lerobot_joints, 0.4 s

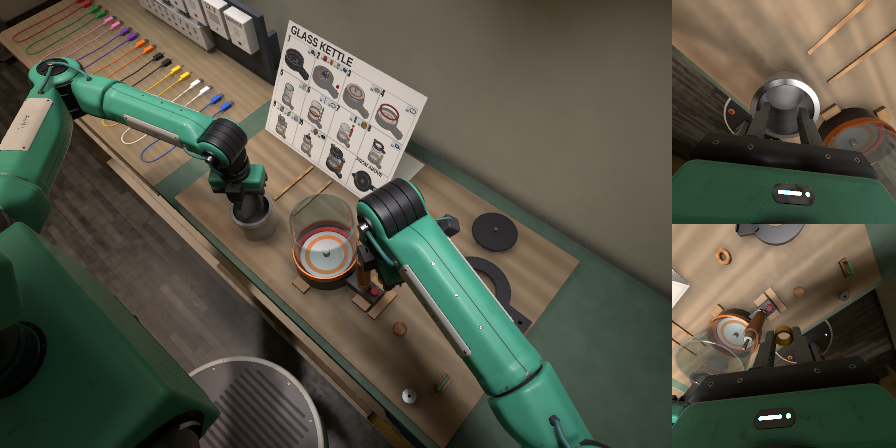R joints 84 47 -74 122 -87 102 -76, 477 -186 223, 0 0 -100, -50 -87 0, 25. L joints 82 50 -91 124 -98 87 -69, 463 189 106, 0 -1 -100, 59 -81 0, 40. Torso joints 617. Base. Camera 217 -350 916, 35 37 -86, 65 -75 -6
{"right_j1.pos": 84.3, "right_j2.pos": 46.8, "right_j3.pos": -74.1, "right_j4.pos": 121.6, "right_j5.pos": -87.4, "right_j6.pos": 102.2, "right_j7.pos": -75.5, "right_grip.pos": 23, "left_j1.pos": 82.1, "left_j2.pos": 49.5, "left_j3.pos": -91.2, "left_j4.pos": 123.9, "left_j5.pos": -98.3, "left_j6.pos": 86.5, "left_j7.pos": -69.2, "left_grip.pos": 37, "t1.pos": 617.4, "forward.pos": 0.0, "left.pos": 0.0, "turn_left.pos": 0.0}

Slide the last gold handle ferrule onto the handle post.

{"right_j1.pos": 89.2, "right_j2.pos": 40.7, "right_j3.pos": -78.1, "right_j4.pos": 117.7, "right_j5.pos": -85.5, "right_j6.pos": 100.4, "right_j7.pos": -72.8, "right_grip.pos": 19, "left_j1.pos": 82.1, "left_j2.pos": 49.6, "left_j3.pos": -91.1, "left_j4.pos": 123.9, "left_j5.pos": -98.3, "left_j6.pos": 86.5, "left_j7.pos": -69.2, "left_grip.pos": 37, "t1.pos": 617.0, "forward.pos": 0.0, "left.pos": 0.1, "turn_left.pos": 0.0}
